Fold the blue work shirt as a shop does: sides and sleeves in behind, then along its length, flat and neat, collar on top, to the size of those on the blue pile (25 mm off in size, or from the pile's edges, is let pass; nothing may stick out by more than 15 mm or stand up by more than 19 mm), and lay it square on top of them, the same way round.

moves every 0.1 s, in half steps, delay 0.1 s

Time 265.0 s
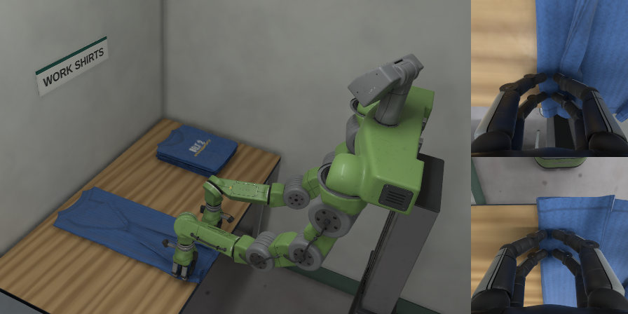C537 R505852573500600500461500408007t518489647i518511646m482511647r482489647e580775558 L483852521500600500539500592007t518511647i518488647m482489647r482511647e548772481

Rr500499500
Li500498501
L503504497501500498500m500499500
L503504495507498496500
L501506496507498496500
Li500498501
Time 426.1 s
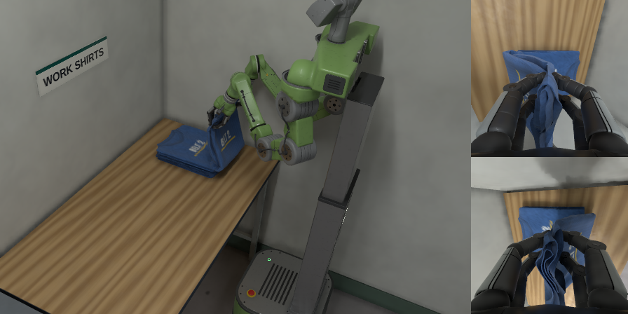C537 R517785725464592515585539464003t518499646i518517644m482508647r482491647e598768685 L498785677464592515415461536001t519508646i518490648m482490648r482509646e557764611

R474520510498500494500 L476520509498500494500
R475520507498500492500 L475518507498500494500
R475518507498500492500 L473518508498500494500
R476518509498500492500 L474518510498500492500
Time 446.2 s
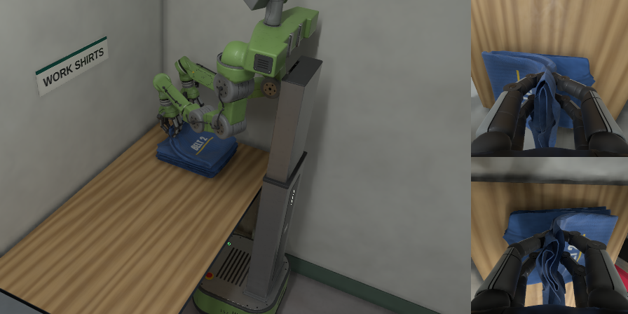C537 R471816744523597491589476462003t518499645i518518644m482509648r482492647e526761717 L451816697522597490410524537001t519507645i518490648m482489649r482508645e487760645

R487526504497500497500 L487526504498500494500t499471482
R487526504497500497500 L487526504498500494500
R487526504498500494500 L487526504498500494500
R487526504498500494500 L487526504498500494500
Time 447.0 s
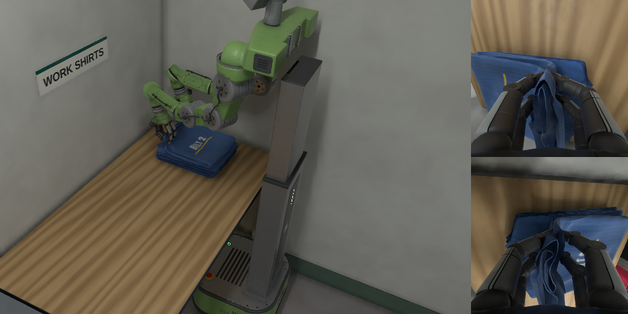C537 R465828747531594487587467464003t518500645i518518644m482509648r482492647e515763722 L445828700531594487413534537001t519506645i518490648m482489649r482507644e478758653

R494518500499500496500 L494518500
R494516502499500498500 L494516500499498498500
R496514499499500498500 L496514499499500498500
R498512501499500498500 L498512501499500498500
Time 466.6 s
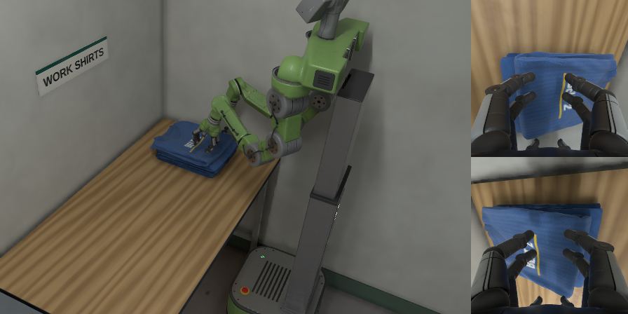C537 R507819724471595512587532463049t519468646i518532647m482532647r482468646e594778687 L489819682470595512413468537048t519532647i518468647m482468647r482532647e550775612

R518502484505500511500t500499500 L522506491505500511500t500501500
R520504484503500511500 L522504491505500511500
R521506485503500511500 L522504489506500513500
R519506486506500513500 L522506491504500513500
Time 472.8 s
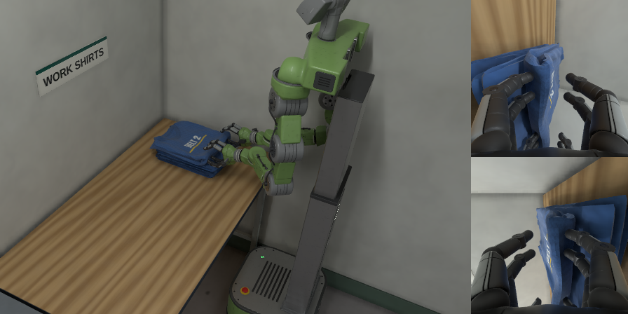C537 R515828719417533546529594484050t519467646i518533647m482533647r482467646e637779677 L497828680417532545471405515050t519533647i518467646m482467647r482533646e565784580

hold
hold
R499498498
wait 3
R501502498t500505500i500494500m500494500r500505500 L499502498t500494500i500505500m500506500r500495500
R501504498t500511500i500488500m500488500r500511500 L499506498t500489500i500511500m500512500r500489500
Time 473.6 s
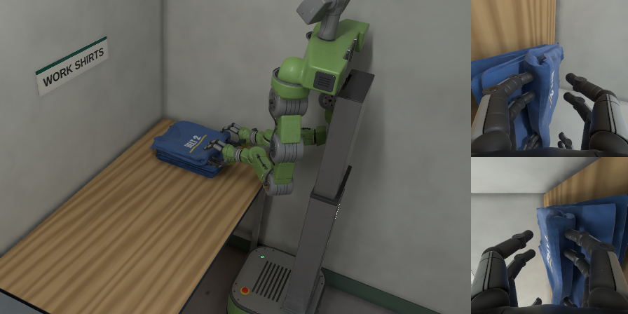C537 R515828719417533546529594484050t519467646i518533647m482533647r482467646e637779677 L497828680417532545471405515050t519533647i518467646m482467647r482533646e565784580

R502506499t500503500i500498499m500498499r500502500 L501506498498502501500t500492500i500508500m500508500r500492500
R502508499t500509498i500486496m500486496r500513497 L501506498t500492498i500512497m500513497r500488497
R502506499t500502500i500497500m500497500r500502500 L501506498t500498500i500501500m500502500r500499500
R502506499t500504501i500496501m500496501r500504501 L501506498t500497499i500504499m500505498r500496499
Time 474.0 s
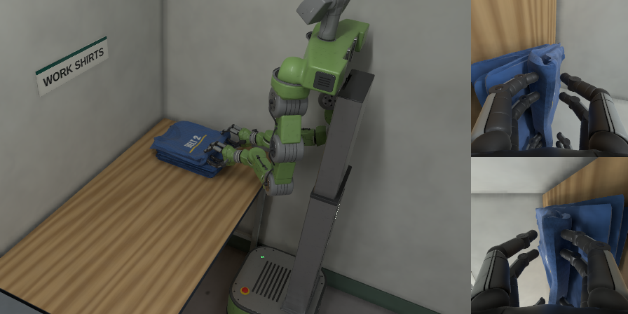C537 R515830718417533546529594484031t519476646i518522645m482523645r482476645e637779677 L497830680417532546472405516028t519522646i518478645m482479646r482522645e565784580

Rt500504499i500495499m500495499r500506499 Lt500487496i500517495m500518494r500483495
Rt500517494i500477491m500477491r500524491 L500500500t500499501i500500501m500499501r500500501
Rt500503499i500496499m500496499r500504499 Lt500498500i500503500m500503500r500497500
Rt500496502i500506502m500506502r500495502 Lt500496500i500506499m500506499r500494499
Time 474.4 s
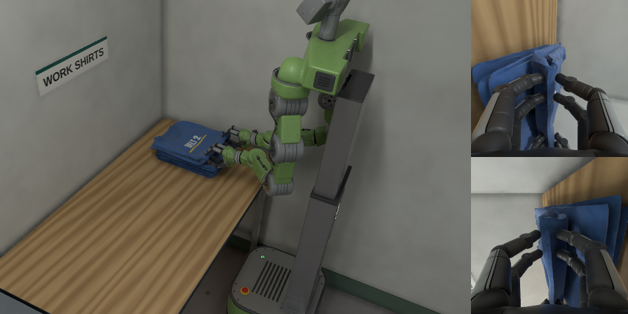C537 R515830718417533546529594484008t519486643i518510642m482511643r482489643e636779677 L497830680417532546472405516016t519516645i518485644m482487644r482515644e565784580

Rt500491504i500513505m500513505r500488505 Lr500491497
Rt500495502 Lt500496499i500505499m500505499r500495499
Rt500499500i500503501m500503501r500497501 Li500500501r500499501
Lt500501501i500498501m500499501r500501501
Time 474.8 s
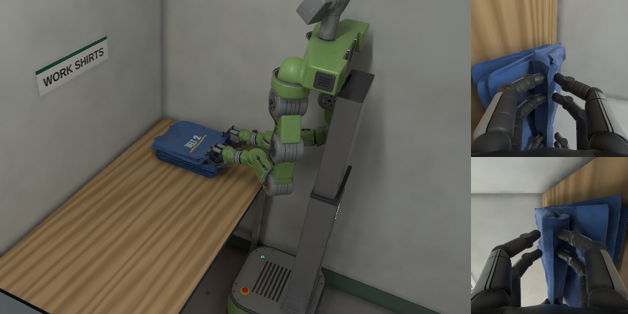C537 R515830718417533546529594484028t519478647i518522647m482522647r482478647e637779677 L497830680417532546472405516009t519513645i518488645m482490644r482513645e565784580

Lt500501501i500498501m500499501r500501501
Rt500501500i500498500m500498500r500502500
Rt500504501i500495500m500494500r500506500 Lt500491497i500511496m500512496r500488496
R498500501i500495500 L498500501t500481491i500526487m500526486r500474486
R496500501t500505500i500494500m500494500r500506500 Lt500472484i500537476m500537475r500463475
R494498502t500506500i500494500m500494500r500506500 L498500501i500535477m500536475r500463475
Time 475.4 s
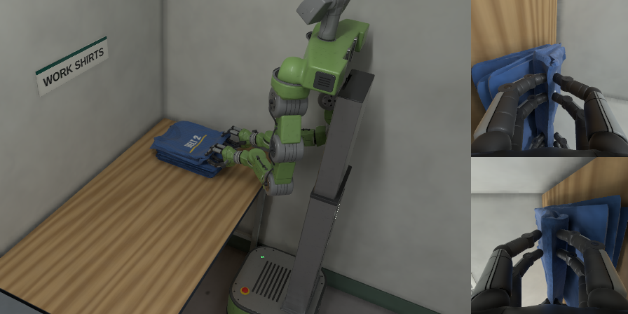C537 R515830719417533546529594484019t519482647i518517647m482517647r482483647e636779677 L496831680417532546472405516003t518510644i518491644m482492644r482511645e565784581

Rt500506500i500494500m500494500r500506500 L498498501
Rt500506500i500494500m500494500r500506500 Lt500475485
Rt500506499i500494499m500494499r500507499
Rt500507499i500494499m500493499r500507499
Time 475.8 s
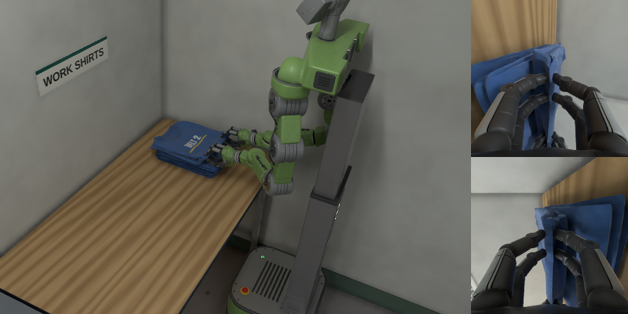C537 R514830719417533546529594484008t519488647i518512647m482512647r482489648e636779677 L496830680417532546472405516001t518509644i518492643m482493644r482511644e565784581

Rt500507499i500493499m500493499r500507499
Rt500507499m500493499r500508499
Rt500501499i500497499m500497499r500506499 L499500498
Rt500512494i500483492m500483492r500517492
Rt500524487i500467481m500467481r500533480
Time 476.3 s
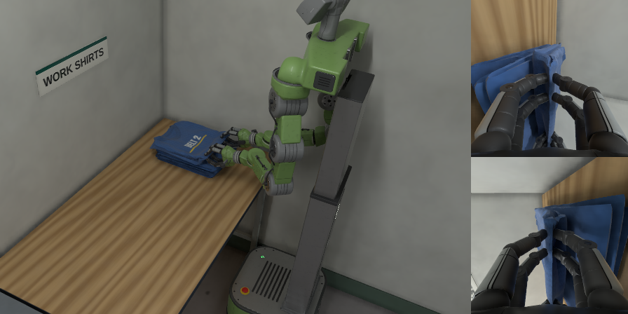C537 R514830719417533546529594484004t519491647i518511647m482510648r482491648e636779677 L496830680417532546472405516001t518509644i518492643m482493644r482511644e565784581

Rt500534479i500456468m500455467r500545466
Rt500533478i500455467m500454466r500545465
hold
Ri500456468
Rr500544466
hold
L502500499
R502500499
R504500499 L504500499
R506500498 L508500498
R508500498 L510500497
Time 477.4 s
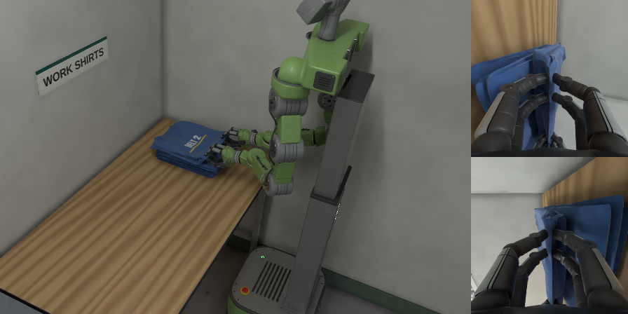C537 R515830719417533546529594484002t518492647i518510647m482509648r482492648e636779677 L497831680417532546472405516001t518509644i518492643m482493644r482511644e565784580

R510500497500498500500 L510500497
R510502497 L510500497
R512502498 L511500497
R512500498 L513500496499498498500
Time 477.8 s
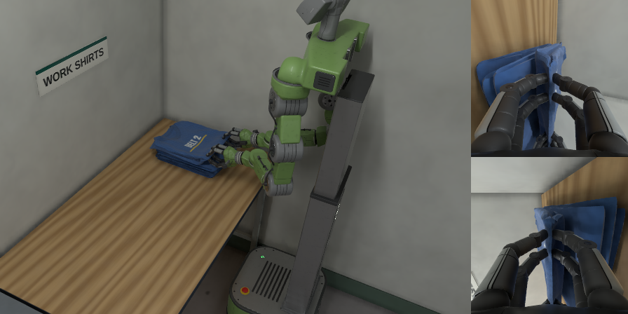C537 R517831718417533545529594484002t518492647i518510647m482509648r482492648e638778676 L499831679417532546472405516001t518509644i518492643m482493644r482511644e565784579

R511500497 L513502496
R511500497 L513502496
R512502498 L515502495
R512502498 L515502495
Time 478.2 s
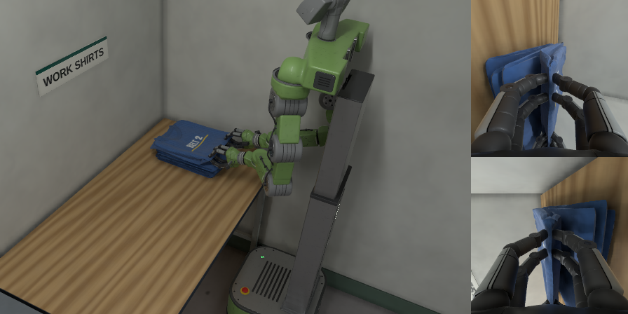C537 R519831718417533545529594484002t518492647i518510647m482509648r482492648e640777675 L502831678417533545471406516001t518509644i518492643m482493644r482511644e564784578

R513500496500498500500 L515502495
R513500496 L513502496
R511502497 L513500496
R510500497 L513500496499498498500
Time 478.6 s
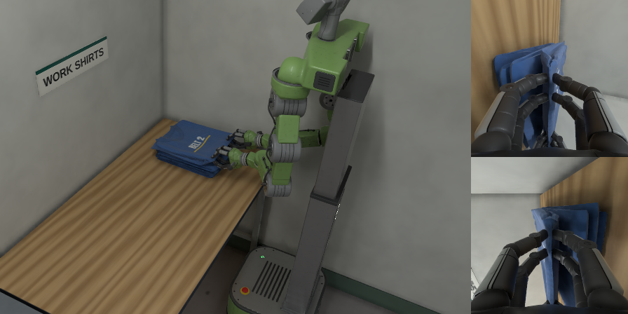C537 R522832717417533544529594484002t518492647i518510647m482509648r482492648e642776674 L505832678417533545471406516001t518509644i518492643m482493644r482511644e564784577

R510500499499500498500 L511500497
R510500499 L510500499
R508500498 L510502497
R505500496 L508502498
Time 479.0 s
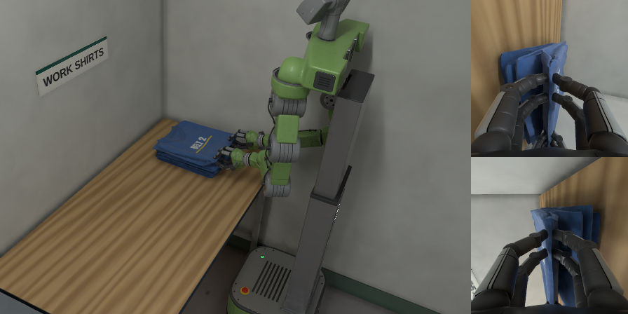C537 R524832717417534544530594484002t518492647i518510647m482509648r482492648e643775673 L507832677417534544470406516001t518509644i518492643m482493644r482511644e563784577

R504500499 L506500498
R504500499
hold
L501500498
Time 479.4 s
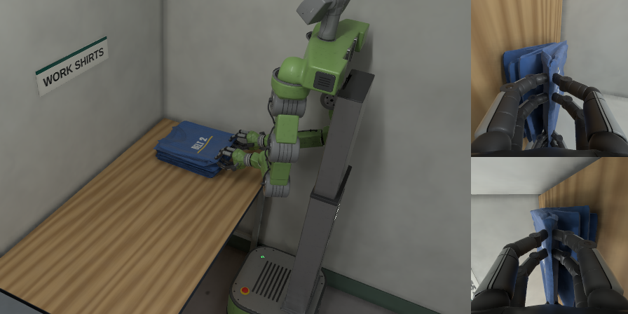C537 R525832717417534544530594484002t518492647i518510647m482509648r482492648e643775673 L508832677417534544470406516001t518509644i518492643m482493644r482511644e563784577

R500498500
hold
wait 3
L502500499
R502500499 L504500499
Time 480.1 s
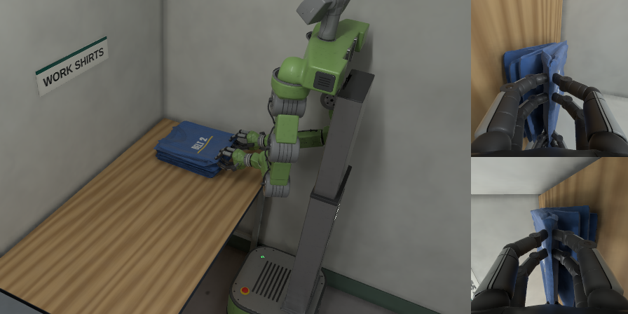C537 R525832717417534544530594484002t518492647i518510647m482509648r482492648e643775673 L509832677417534544470406516001t518509644i518492643m482493644r482511644e563784577

R503502497 L505500496
R505502496 L507502496
R506502498 L507504496
R506504498 L508504498
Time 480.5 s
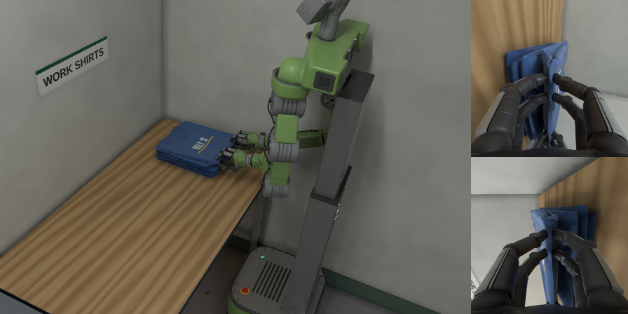C537 R526833716417534544530594484002t518492647i518510647m482509648r482492648e644775673 L510833676417534544470406516001t518509644i518492643m482493644r482511644e563784577

R505504496 L508504498
R504504499 L506504498
R504506499 L505506496
R504504499 L505506496
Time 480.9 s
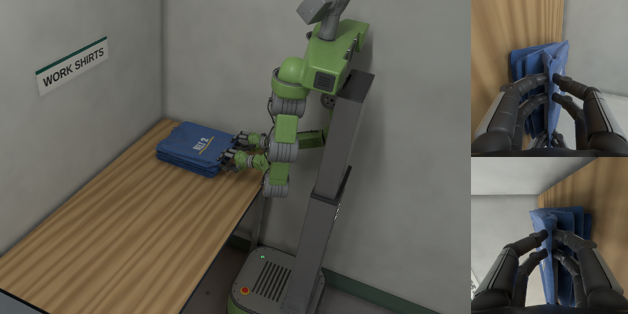C537 R527834716417534544530594484002t518492647i518510647m482509648r482492648e644775673 L511834676417534544470406516001t518509644i518492643m482493644r482511644e562784577

R504504499 L504504499
L502504499
hold
hold
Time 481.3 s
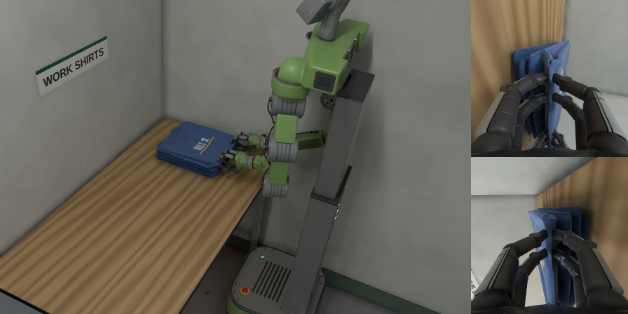C537 R527835716417534544530594484002t518492647i518510647m482509648r482492648e644775673 L511835676417534544470406516001t518509644i518492643m482493644r482511644e562784577

hold
Rt500529482i500460473m500460471r500540471 Lt500478487i500530481m500531480r500467479
Rt500511492i500480488m500480487r500520487 Lt500493496i500513493m500513493r500484492
Rt500490498i500506498m500507497r500492497 Lt500510501i500490501m500490501r500507500
Rt500482500i500516500m500517499r500482499 Lt500517502i500482503m500481503r500515502
Rt500481500i500520500m500519500r500480499 Lt500518502i500479503m500479502r500518502
Rt500487501i500516501m500516501r500484501 Lt500511501m500485502
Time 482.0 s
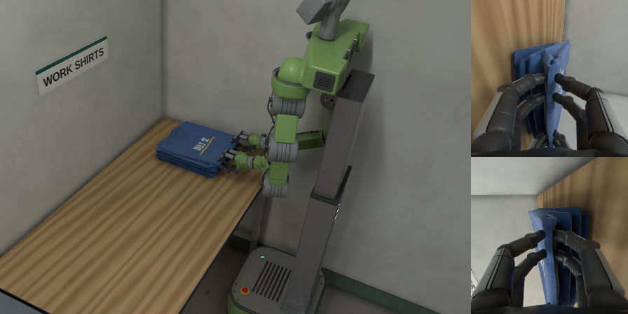C537 R527835716417534544530594484022t518480646i518518646m482518646r482482646e644775673 L511835676417534544470406516023t518521646i518482645m482482645r482519645e562784577

Rt500496500i500506500m500506500r500494500 Lt500503501i500495501m500495501r500505501
Rt500501500m500501500 Lt500499500
Ri500498500m500500501r500501500
Lm500501500
R500500500m500500501 L502500499
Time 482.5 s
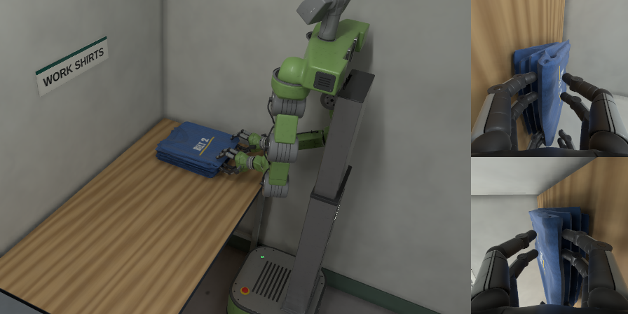C537 R527835716417534544530594484038t518473646i518527646m482527646r482473646e644775673 L512835676417534544470406516038t518527646i518473647m482473647r482527647e562784577

R502500499 L504500499
R506502498 L506500498
R507502496 L507500496
R511502495 L511502495
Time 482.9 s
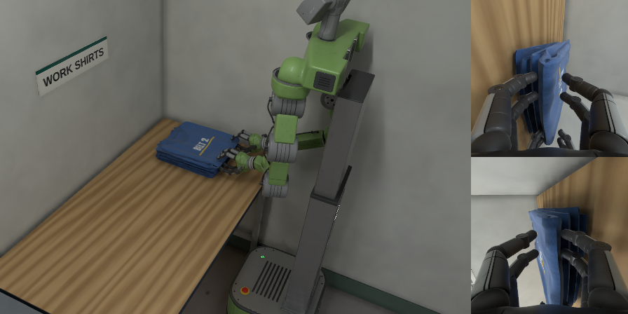C537 R528835716417534544530594484038t518473646i518526646m482527647r482473646e645774673 L513835675417534544470406516038t518527646i518473647m482473647r482527647e562784577

R517500493 L515502493
R518500490 L519500492
R520500490 L520500490
R519498492 L519500492
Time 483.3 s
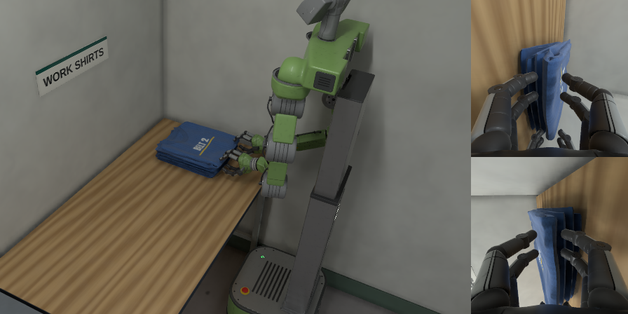C537 R532835714417534544530594484038t518473646i518526646m482527647r482473646e648772675 L517835673417534544470406516038t518527646i518473647m482473647r482527647e560783576

R515496493 L515498493
R509498495 L509496495
hold
hold
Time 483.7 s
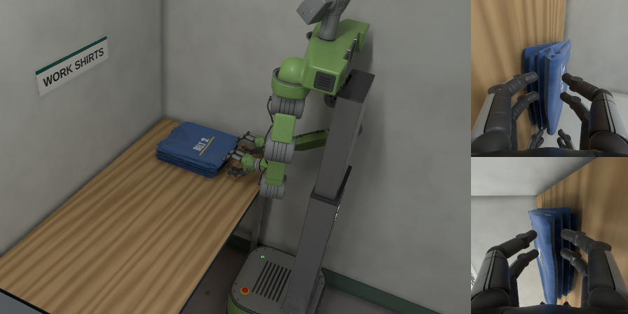C537 R535835713417534544530594484038t518473646i518526646m482527647r482473646e650771676 L519835673417534544470406516038t518527646i518473647m482473647r482527647e560783575

R500500500
hold
hold
R500488500499500498500t500494500i500507500m500506499r500494500 L500488500499500496500t500506500i500494500m500495500r500506500
R500478500496500495500t500488500i500512500m500512499r500489500 L500476500496500495500t500511500i500489500m500489500r500511500
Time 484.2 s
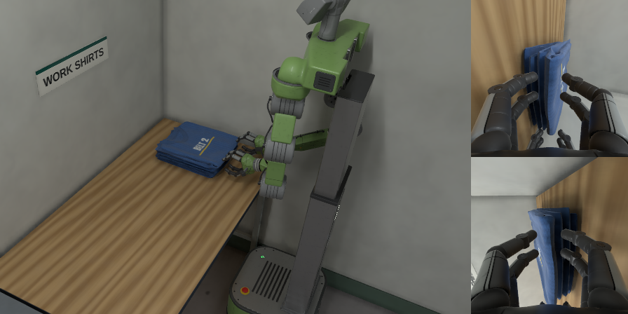C537 R535834713417535544531594484039t518472646i518527646m482528647r482472646e651771676 L519834673417535544469406516039t518528646i518472647m482472647r482528647e560783574

R500468500496502493500t500484500i500517500m500516499r500484500 L499468498496500493500t500516500i500484500m500484500r500516500
R500464500495502491500t500488500m500513500 L499466498495500491500t500513500i500487500m500486500r500513500
R499460502494502487500 L498462501495500489500
R499460502494502487500 L496460499494500487500t500503500
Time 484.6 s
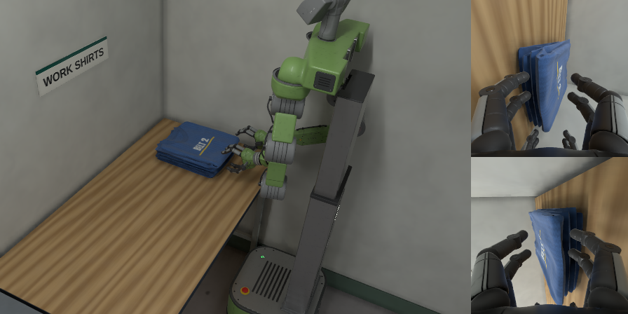C537 R535826714421542543537591479070t518457646i518543646m482543646r482457646e654768674 L519827672420543543462409520070t518544646i518457647m482457647r482543647e560781572

R499466502493500485500 L496464499493500485500
R497472503493500483500 L496472501491500484500
R493478504490500482500 L490478503491498484500
R491484505490500482500 L487482506490498482500
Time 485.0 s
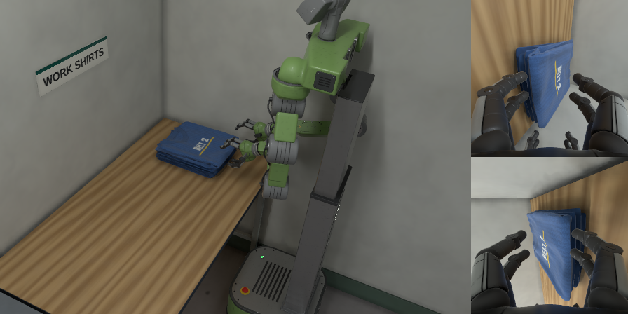C537 R534820714427554541547584474072t518456646i518544646m482544646r482456646e653767671 L518820673426554539452416525072t518544646i518456647m482456647r482544647e562780571

R485484507490498480500 L483484505490498480500
R480484510489498478500 L477484507490498480500
R476486511487498479500 L474484510490500480500
R473488514487498479500 L471488513489500478500
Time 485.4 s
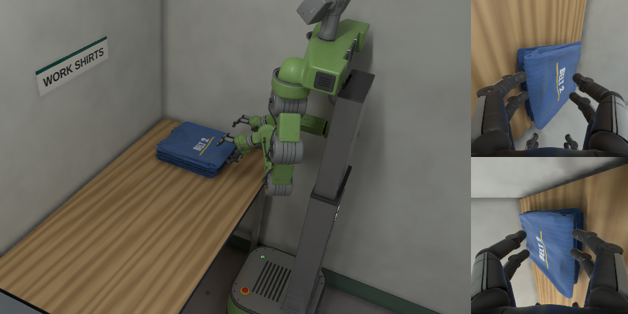C537 R531818716435568535560574468072t518456646i518544646m482544646r482456646e644772668 L513817674435568534440427531072t518544646i518456647m482456647r482544647e565780577

R471490515489498476500 L469490514487498479500
R471492515489498476500 L468492512487498479500
R471494515489498476500 L468494512489498476500
R471496515489498476500 L468496512489498476500
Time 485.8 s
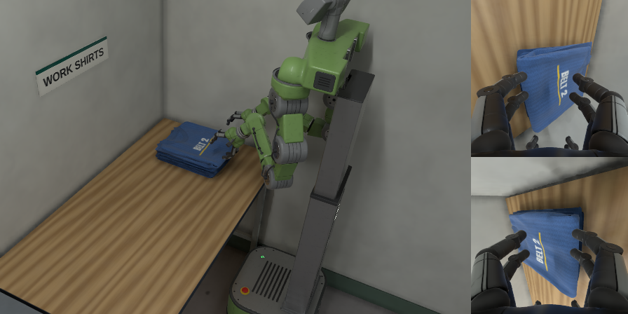C537 R525816719448580528572559463072t518456646i518544646m482544646r482456646e627778672 L507816677448581527428441536072t518544646i518456647m482456647r482544647e564780588

R471498515489498476500 L468498512489498478500
R471500515489498476500 L468500512489496478500
R471500513489496478500 L468500512489496478500
R471502513489496478500 L471500513490496480500
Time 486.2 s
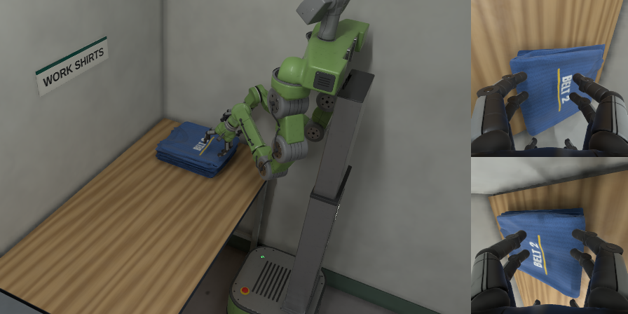C537 R518816723461590520581543461072t518456646i518544646m482544646r482456646e610781679 L500817679462591519418458539072t518544646i518456647m482456647r482544647e558778601

R471504513490496480500 L470502511492496481500
R472502512490498482500 L472504511492498481500
R474502512492498481500 L474504510492498481500
R474504510493496483500 L475504507493498483500
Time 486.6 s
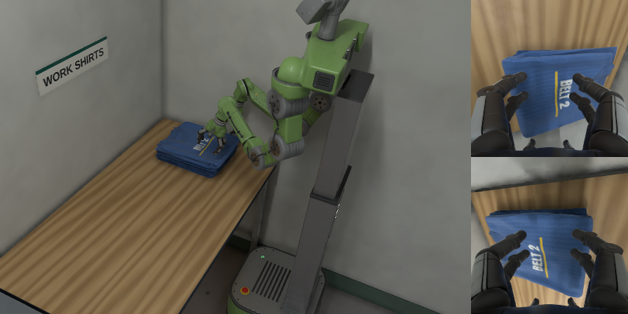C537 R512818726475596512587528460072t518456646i518544646m482544646r482456646e595780687 L494818682476596512412473539072t518544646i518456647m482456647r482544647e550775611

R476506509493496485500 L475504507492498486500
R480504508494498487500 L477506507492498488500
R481504508494498487500 L481506508495498489500
R483504507495498489500 L485504505497498490500
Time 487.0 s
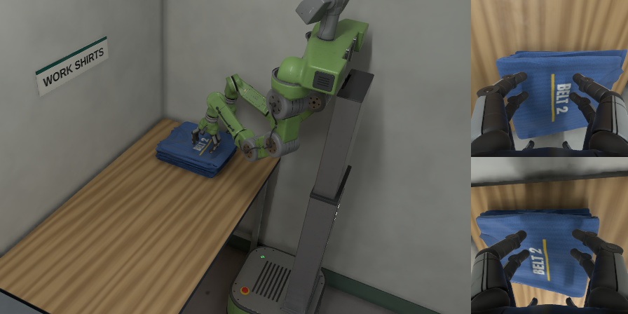C537 R507819728485599506591516461072t518456646i518544646m482544646r482456646e584778692 L489820684486599506409484539072t518544646i518456647m482456647r482544647e543771619

R487502506496498493500 L487502504498498492500
R490502503498500494500 L490502503498498492500
R496500499499500496500 L494500500499500496500
hold
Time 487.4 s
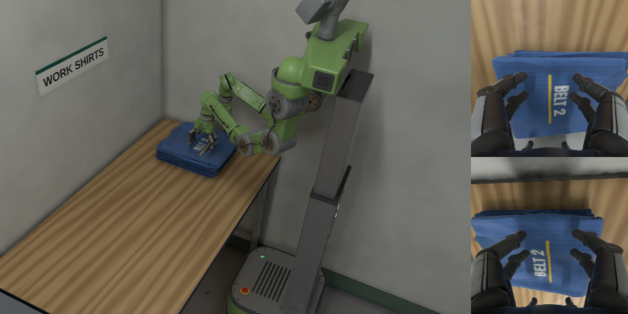C537 R505820729490599504592510461072t518456646i518544646m482544646r482456646e579776694 L486820685491599504408490539072t518544646i518456647m482456647r482544647e539769622

R501498498
hold
hold
hold
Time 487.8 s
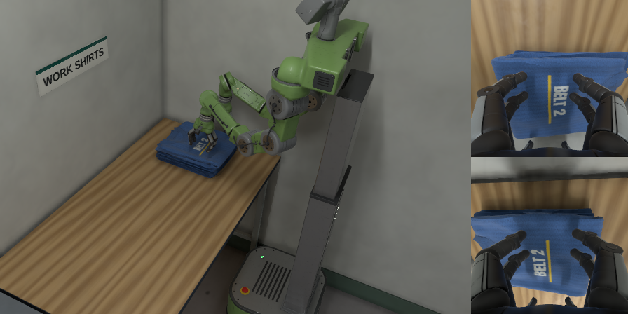C537 R505820729490599504592510462072t518456646i518544646m482544646r482456646e579776694 L486820685491599504408490539072t518544646i518456647m482456647r482544647e539769622

B502500500
B509500500
B520500500
B530500500
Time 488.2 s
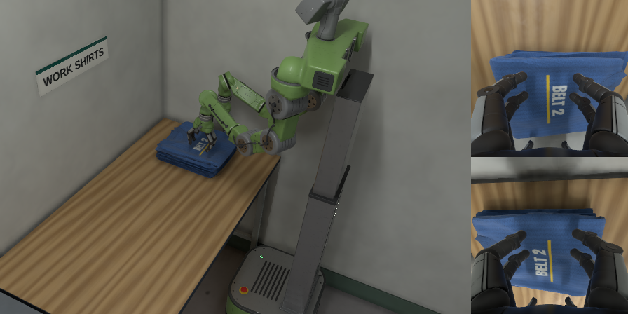C537 R502819730490599504592511462072t518456646i518544646m482544646r482456646e575776696 L483820686490599505408489539072t518544646i518456647m482456647r482544647e535769624

L492504502 B538500500
B544500500
B547500500
B548500501
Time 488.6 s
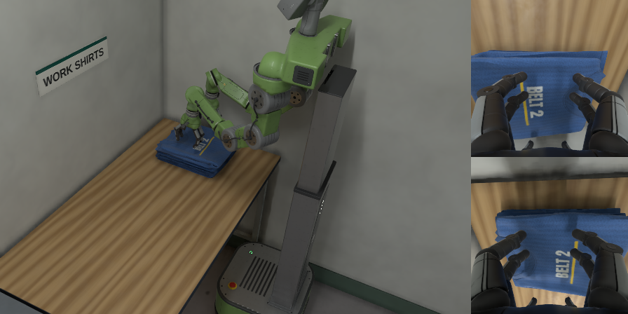C537 R483820738490599504592510461072t518456646i518544646m482544646r482456646e558776703 L465821694491599504408490539072t518544646i518456647m482456647r482544647e518769631

B548500501
B545500500
B539500500
B531500500
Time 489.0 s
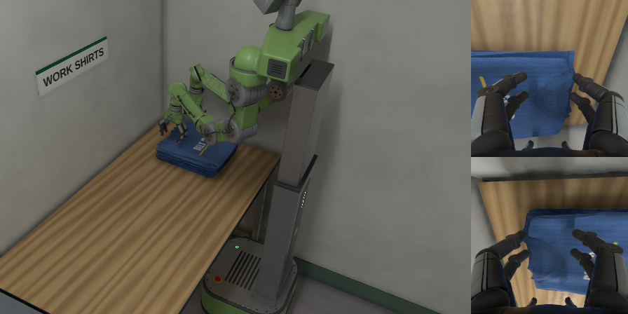C537 R465820745490599504592510462072t518456646i518544646m482544646r482456646e540776710 L447821701491599504408490539072t518544646i518456647m482456647r482544647e500769638

B523500500
B513500500
hold
hold
